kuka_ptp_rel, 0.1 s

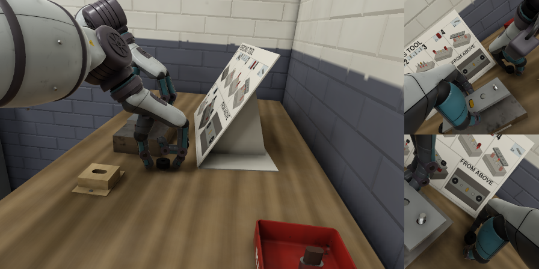R joints 134 -2 -96 97 62 -68 71, 630 362 23, -1 0 -100, 81 58 0, 24, tips 21 27 153, 22 88 155, 9 55 93. L joints -32 75 85 140 68 -84 55, 498 482 91, 0 1 -100, -93 -36 -1, 46, tips 21 -24 153, 30 -90 155, 6 -91 154. Torso joints 275. Base. Camera 950 -107 308, -41 84 -36, 89 46 7

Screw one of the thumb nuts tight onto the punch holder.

R: GRIP(15.8)
R: SET_thumb({thumb_x 0.0, thumb_y 3.0, thumb_z 0.0})
R: SET_index({index_x 1.0, index_y -4.0, index_z 0.0})
L: GRIP(32.1)
L: SET_thumb({thumb_x -1.0, thumb_y 18.0, thumb_z 3.0})
L: SET_index({index_x 0.0, index_y -10.0, index_z 2.0})
L: SET_middle({middle_x 0.0, middle_y -5.0, middle_z 2.0})
